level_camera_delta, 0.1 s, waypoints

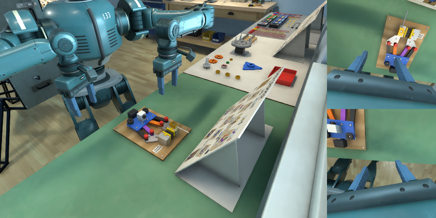R -268 361 495, 0 100 0, -35 0 -94, 70. L 10 366 615, 1 100 -1, -62 -1 -79, 70. Base. Camera 1352, -1 61 79, 100 2 0

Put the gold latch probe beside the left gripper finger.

R500501500501500501500 L497494518502499501500 B500500500
